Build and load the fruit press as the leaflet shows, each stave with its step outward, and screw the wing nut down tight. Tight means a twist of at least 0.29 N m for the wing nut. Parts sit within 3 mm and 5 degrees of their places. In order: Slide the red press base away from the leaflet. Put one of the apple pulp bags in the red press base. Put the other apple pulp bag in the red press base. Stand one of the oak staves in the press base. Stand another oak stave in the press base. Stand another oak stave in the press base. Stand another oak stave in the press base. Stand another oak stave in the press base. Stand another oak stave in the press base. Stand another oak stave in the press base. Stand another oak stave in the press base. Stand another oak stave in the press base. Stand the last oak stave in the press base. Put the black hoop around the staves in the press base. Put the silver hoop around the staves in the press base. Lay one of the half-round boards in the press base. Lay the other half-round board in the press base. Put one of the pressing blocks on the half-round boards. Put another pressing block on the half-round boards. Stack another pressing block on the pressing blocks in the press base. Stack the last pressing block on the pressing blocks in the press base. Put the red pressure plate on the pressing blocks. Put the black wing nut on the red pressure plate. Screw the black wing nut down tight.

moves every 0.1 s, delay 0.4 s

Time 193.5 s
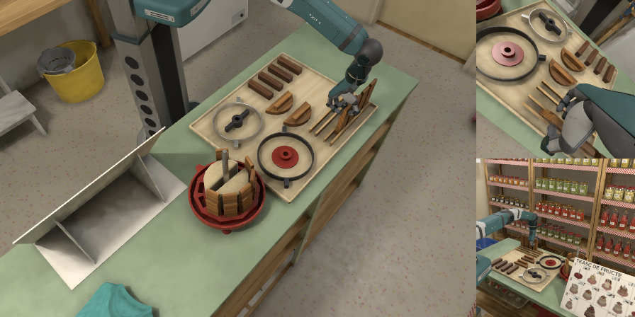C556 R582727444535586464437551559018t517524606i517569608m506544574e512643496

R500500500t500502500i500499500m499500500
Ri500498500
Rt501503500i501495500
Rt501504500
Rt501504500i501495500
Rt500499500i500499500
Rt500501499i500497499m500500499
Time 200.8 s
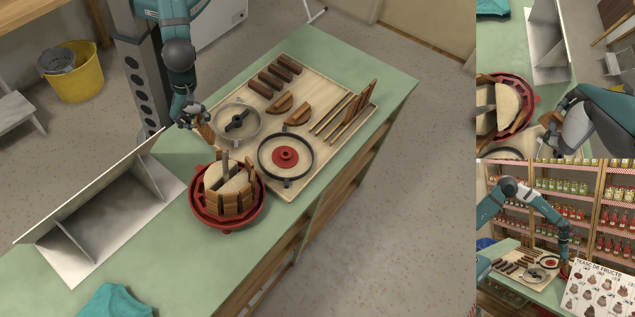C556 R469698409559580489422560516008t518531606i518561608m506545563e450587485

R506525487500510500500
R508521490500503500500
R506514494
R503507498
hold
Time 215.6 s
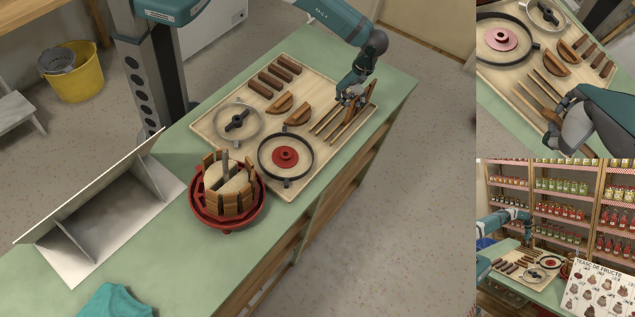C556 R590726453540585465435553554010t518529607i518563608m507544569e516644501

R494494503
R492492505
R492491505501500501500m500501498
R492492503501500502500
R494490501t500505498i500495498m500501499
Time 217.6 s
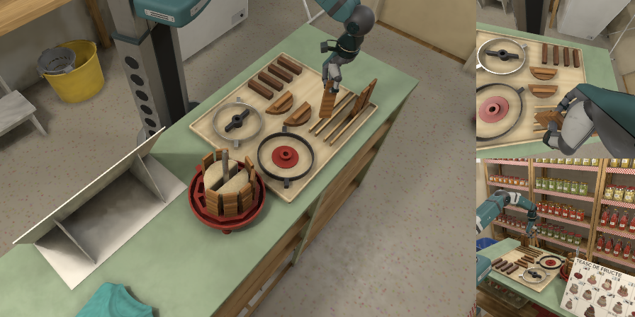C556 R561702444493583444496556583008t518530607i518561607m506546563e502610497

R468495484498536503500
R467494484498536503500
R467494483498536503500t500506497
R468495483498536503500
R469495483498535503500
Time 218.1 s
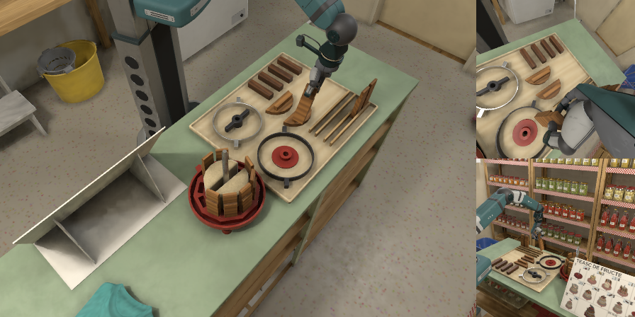C556 R543700437457580458544559568008t518530607i518561607m506546563e495607492

R469495482498535503500
R469496482498535503500
R469497482498536503500
R469497483498536503500
R468496483498536503500
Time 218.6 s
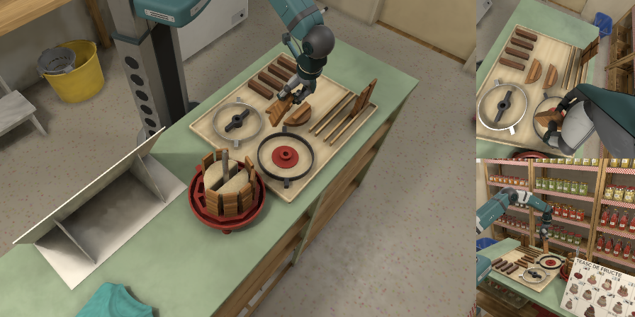C556 R526697429436577491572563527008t518531607i518561608m506546563e486605486

R468495483499535503500
R468494483499535503500
R468494484499535503500
R468494485499536503500
R468495485499536504500
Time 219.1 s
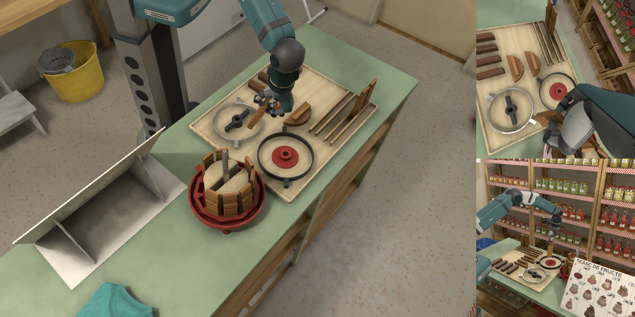C556 R509695422439574530570567477008t518531607i518561608m506546563e477604480

R467495485499535504500
R466496484499535504500
R465497482499535504500
R465498480500536504500
R466500479500536504500
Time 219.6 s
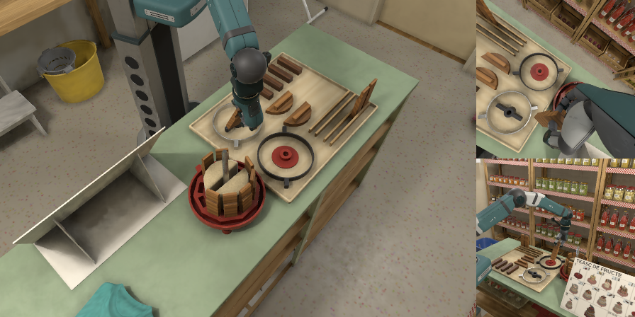C556 R494692415465571561539570440008t518531607i518561608m506546563e466603476

R466501479501535505500
R466501479501535505500
R467502478501535505500
R470503478501535505500
R473504477501535506500
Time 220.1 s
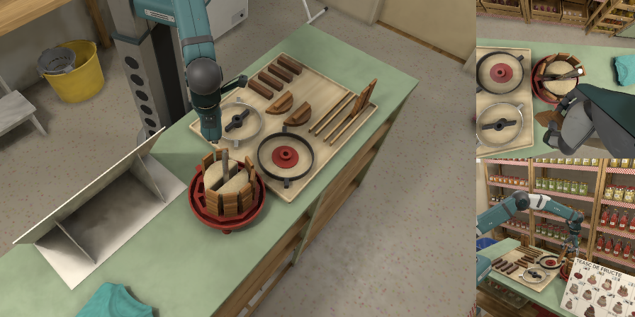C556 R477691405503570571490571430008t518531607i518561608m506546563e455606471

R477504474500536506500
R486505473499535506500
R496508474498535506500
R504512478497535506500
R507516486496535506500
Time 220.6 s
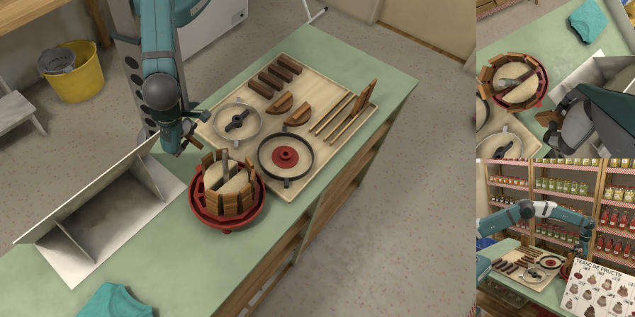C556 R462692393539571559445569453008t518531607i518561608m506546563e447617464

R505521495496531505500
R502525505496525504500
R500526509496516502500
R500523506
R500516502499502500500
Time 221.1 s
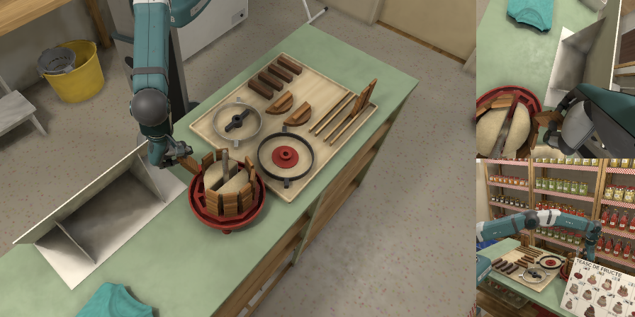C556 R462699381558578524421561493008t518531607i518561608m506546563e447623462

hold
R500501500i501496499
hold
hold
R502505499
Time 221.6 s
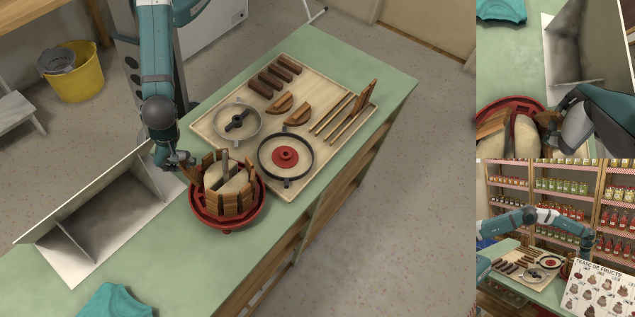C556 R462710382560580509420559507008t518531607i518561608m506546563e448620463

R503510499
R505513498
R505513498
R503512498
R501509499
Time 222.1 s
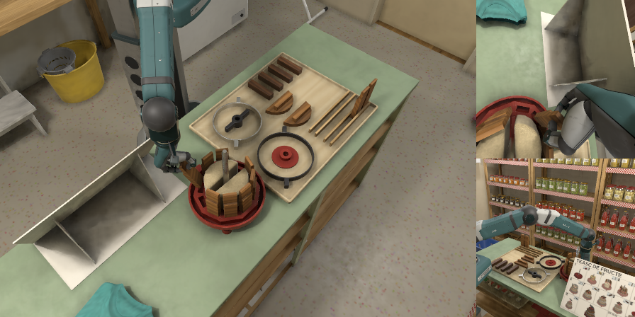C556 R462711382560580509420559506008t518531607i518561608m506546563e448621462

R500505500
hold
hold
hold
R500501498500500500500
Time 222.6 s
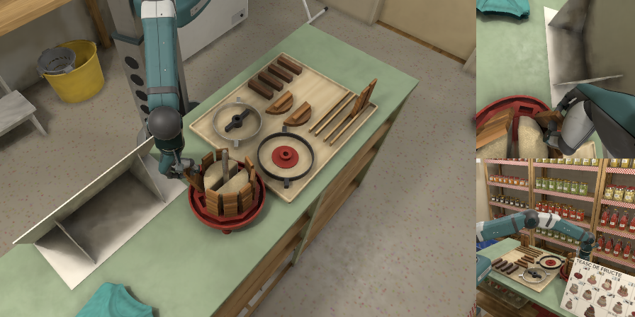C556 R464716381559580509420559506008t518531607i518561608m506546562e449625461

R499499496
R496500496
R495501497
R496501499
hold
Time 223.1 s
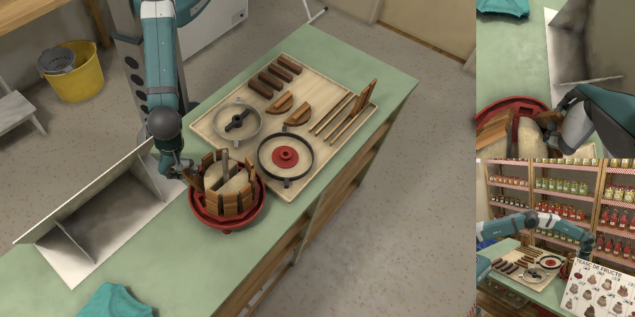C556 R463716381559580509420559506008t518531607i518561608m507546562e448626461

R501502500
R503504500
hold
hold
hold
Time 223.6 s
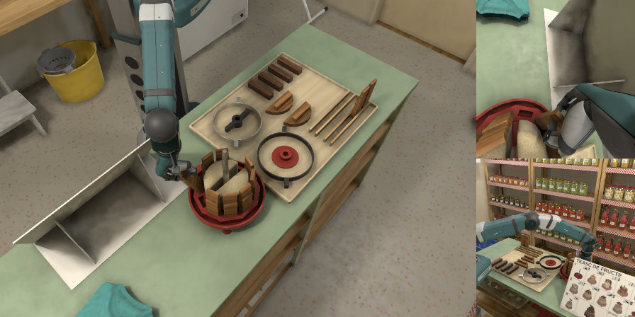C556 R462717380560580509420559506008t518531607i518561608m507546562e448627461

R505503503498502500500
R508504506497505500500
R510503507496506500500
R509503507496506500500
R509503506496506500500
R510504505496504500500
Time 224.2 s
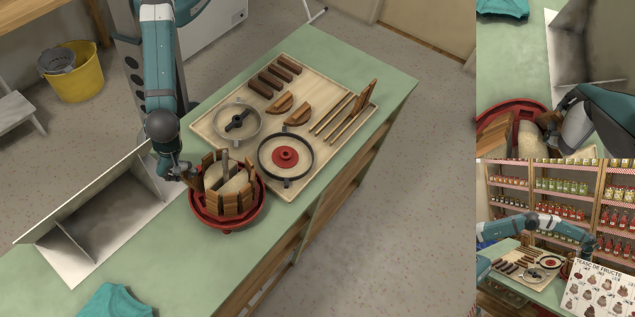C556 R463717380560580506420559507008t518531607i518561608m507546562e449624462

R510505503498502500500
R509507500
R508508498
R507507499501500500500
R505504500
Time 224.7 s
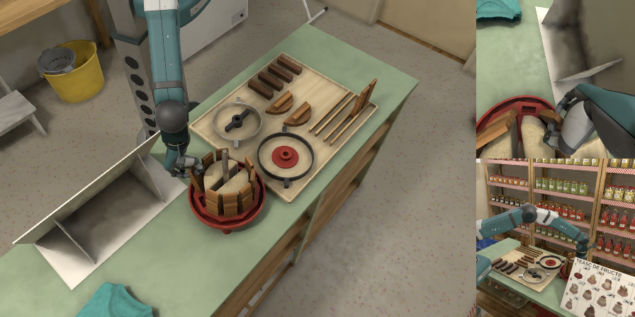C556 R467718383560580495421560510009t518530607i518563607m507545563e451617464

hold
hold
hold
R500500500500500500500
hold
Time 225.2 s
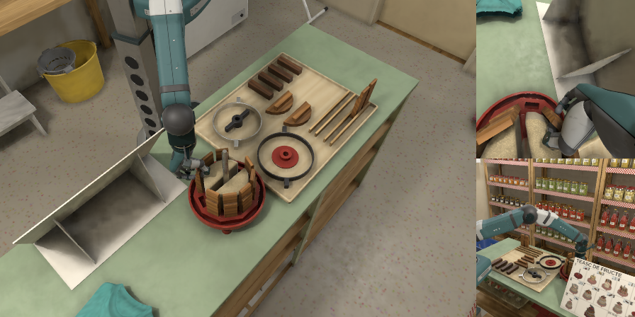C556 R470721383559580495420560511011t517528609i518563606m507545563e452620463

Ri500496501
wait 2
Rt500503498i500498500
Rt500499500i500500499
Rt500497500i500502500
Ri500502500
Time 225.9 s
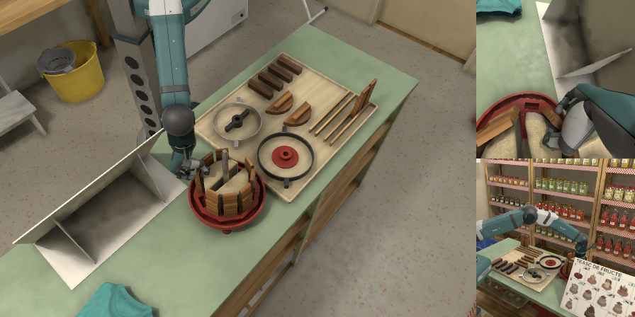C556 R470721383559580495421560512011t517528608i518563607m507545563e452620463

hold
Ri500501500m500499502
R501494500t500501499m500498506
R503486500i500501501m500498507
R502475500500498500500t500502499m500499507
R500467501500496500500t500501499m500500505
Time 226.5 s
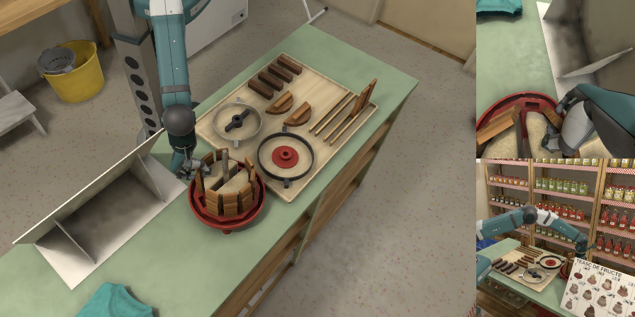C556 R470721383559580495420560511015t517525608i518565607m507545563e452620463

R502464508500488500500m500501504
R506465517500479499500
R513472524499471499500
R519482527499466499500
R525491527499464499500
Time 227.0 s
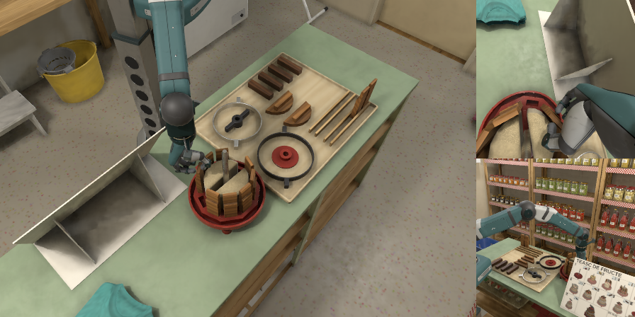C556 R471708384560580500420560505013t517527607i518566608m507543573e452613467

R528494526499464500500
R530495525499464500500
R530496525499464500500
R530498524499464500500
R530498523499465500500i500501500
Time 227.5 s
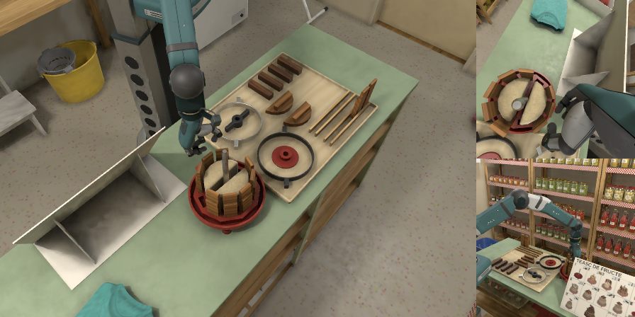C556 R481700398552580531431560459013t517527607i518566608m507544574e455600475

R530499520499465500500
R531499518500464500500t500499500i499501500
R532499516500464500500
R532499516500465500500i500501500
R532499515500465500500i500501500
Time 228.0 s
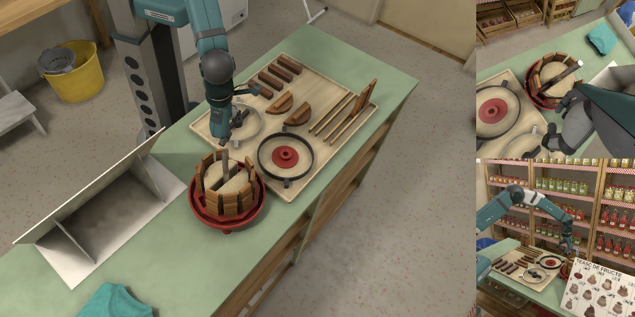C556 R495698411523581554470559425014t517527607i518567608m507544574e463597479

R531500515500465501500t500499500i500502500
R531501514500464501500
R530500514500464500500t500498500
R530500514500465500500
R531500515500465501500i500501500
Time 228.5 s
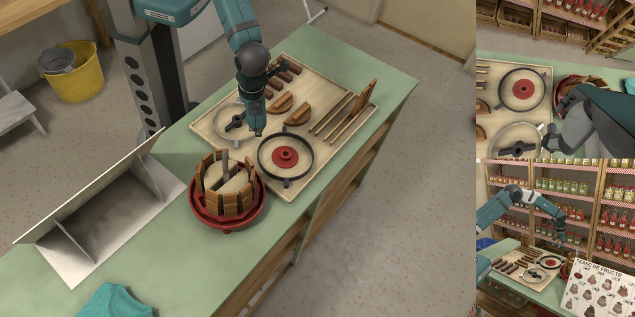C556 R510698419486581557520559422015t517526607i517568608m507544574e472599482

R532500515500465501500
R532500516500464501500t499499500i499501500
R530499517500465500500
R529497518500465500500t500498500i500501500
R528498518500465500500i500501500
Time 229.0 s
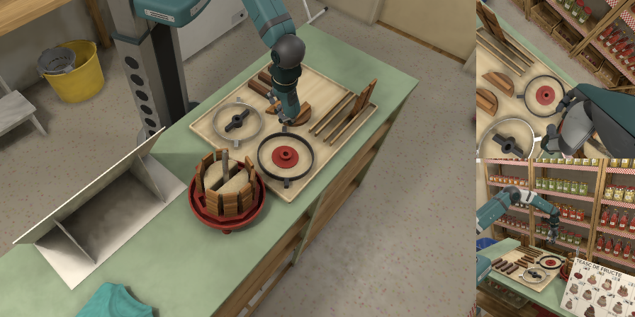C556 R525698426454580537563559449018t517524607i517570608m507544574e482602485

R527499517500464501500t500498500i500502500
R527500517501464501500
R528500517501465501500
R529501516500465500500
R528501516500465500500t500499500i500501500
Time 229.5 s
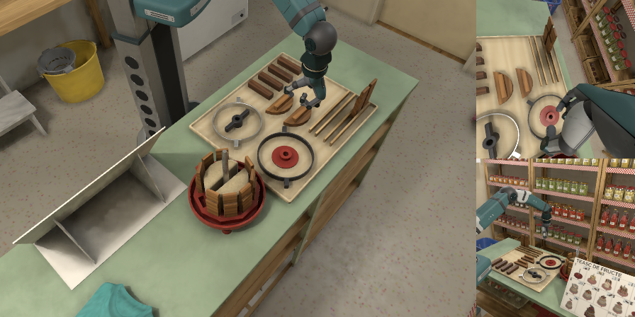C556 R539697433440580502580560497021t517522607i517571608m507544574e491605490

R527501516500464500500
R526500516500464500500t500498500i500502500
R526500516500464500500
R526500516501465500500
R526500516501465500500
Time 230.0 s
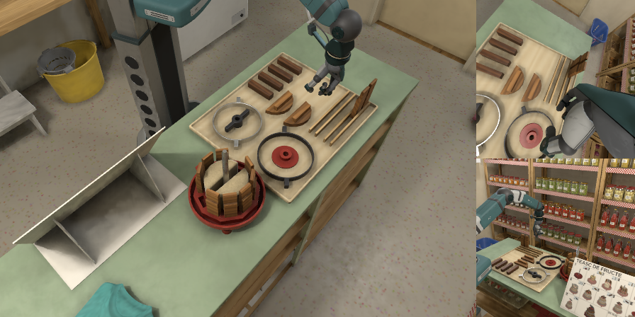C556 R554697441450580466566560545023t517521607i517573608m507544574e499608495

R526499515501465500500
R527499514500464500500
R527501513501464500500
R527502513501464500500
R527503514501465500500
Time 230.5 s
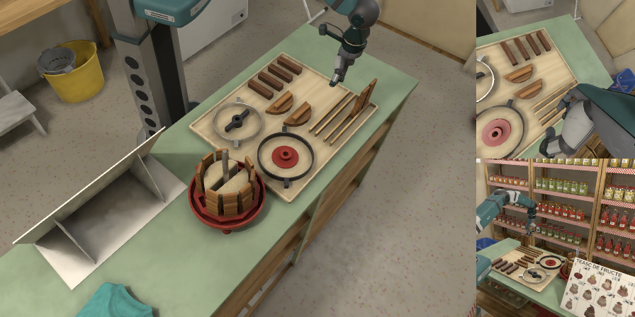C556 R569697448480580444525560576025t517519607i517574608m507544574e505611501

R528502514501465500500
R529502513501464500500
R530506513501464499500
R530512514501465499500
R524521511500471499500
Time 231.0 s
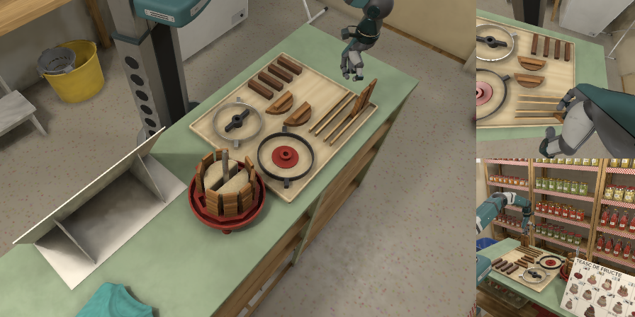C556 R584698455516581444475559577025t517519607i517574608m507544574e511618505

R517528506500480500500
R508529502500489500500
R502525500
R500515500
R499506500
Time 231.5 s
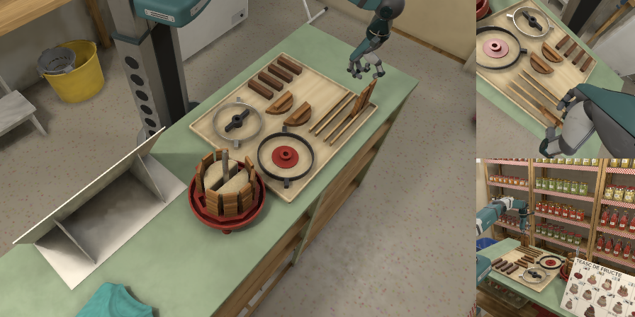C556 R598706461543581461439558553025t517519607i517574608m507544574e517632507

hold
R500500500
hold
hold
R499504500
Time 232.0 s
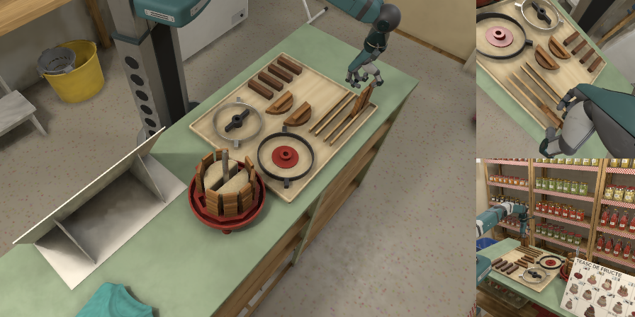C556 R599713462545581463437558551025t517519607i517574608m507544574e517636507

R499509500
R499517500
R499523500t500501500i500499500
R499523500
R500521500t500503500i500497500
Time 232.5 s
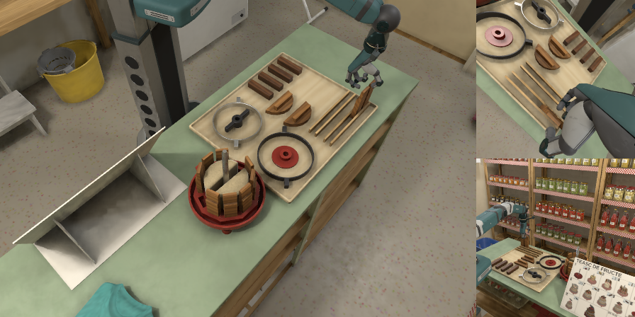C556 R599715462545581463437558551025t517519607i517574608m507544574e518637506

R501516501t499501499i500498499
R500512501t499499500i500498500
R500506501t500500499i500499500
Rt500503499i500497499m500500499
Rt500501500i500499500m500500501
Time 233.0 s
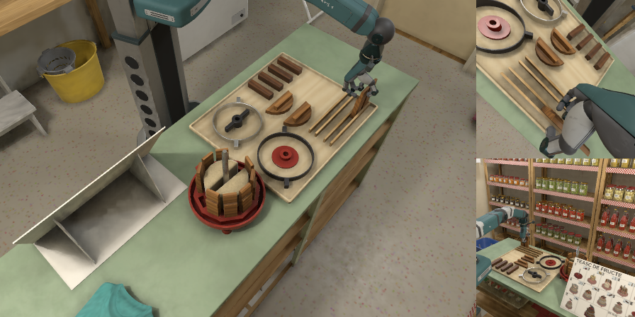C556 R599726462544582463437558551022t517521607i517572608m507544574e518644506

Rt500502500i500498499m500499500
Rt501504501i500498501m500500501
R500499501t500501500i500498500m500500499
Rm499500500
Rt500500499i500499500
Rt501500500m500500501
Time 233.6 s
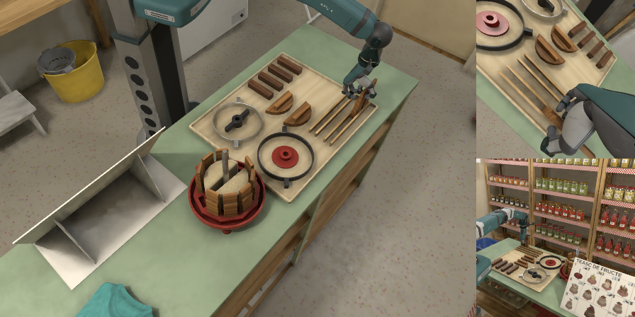C556 R599727462545581463437558551019t516523606i517569607m507543574e518645506

Rt500501500i500499500
hold
Rt500501500i500498500
Ri500499500
Rt501504500i501495500
Rt501505500
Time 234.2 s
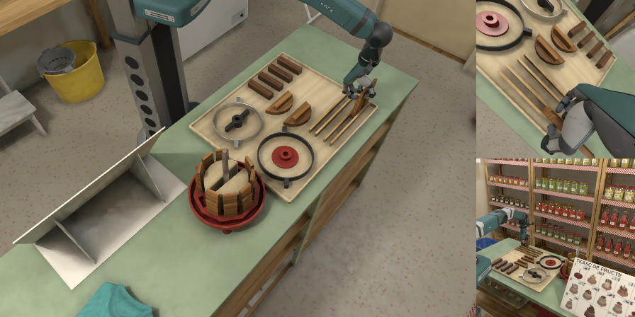C556 R599727462545581463437558551016t517525606i517567608m506544574e518644506

Ri500495500
Rt500501499i500499499m500500499
Rt500503498i501497498m500500497
Rt500504498i501496497
Rm500500497
Rt500504498i501494498m500500497
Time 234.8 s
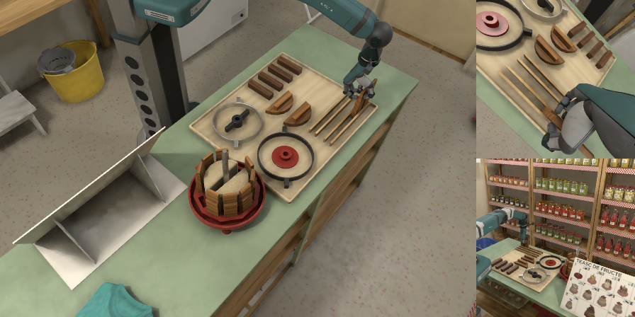C556 R599727462545581463437558551012t518527607i517564608m506544574e518644506

Rm500500497
Rm500500497
hold
Rm500500497
R499498500
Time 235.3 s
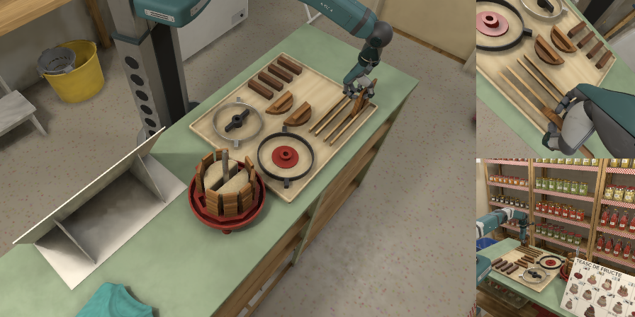C556 R599727462544582463437558551011t518529606i518564607m506544569e518644506

R497495501500499499500m500500497
R494492503500498500500
R492491504501498502500
R492491504502498503500t500503499m500501498
R493491504502498504500
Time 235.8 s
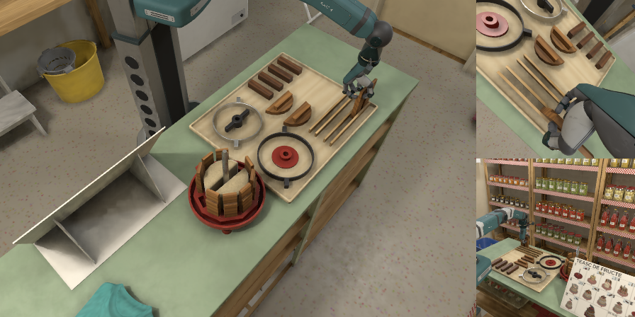C556 R598726463545581463436558551010t518529606i518564607m506544565e518642506

R494489503501499502500
R495485502t500504498i500496499
R495477500499501499500t500505498
R495471497499504499500
R489467491499513499500i501496499
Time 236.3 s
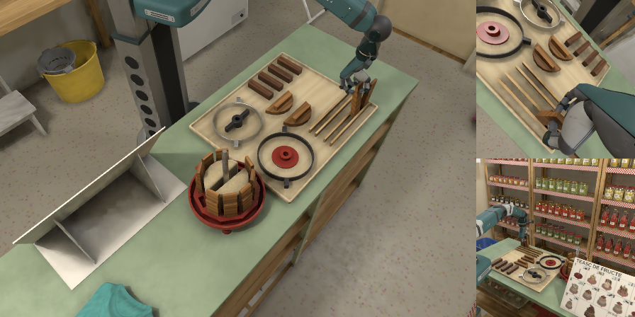C556 R594722465542584466433554550009t518530606i518561607m506545563e517634507

R479467483499523500500
R469472477499530500500
R463481474498534500500
R462487475498536499500
R464488477498536499500
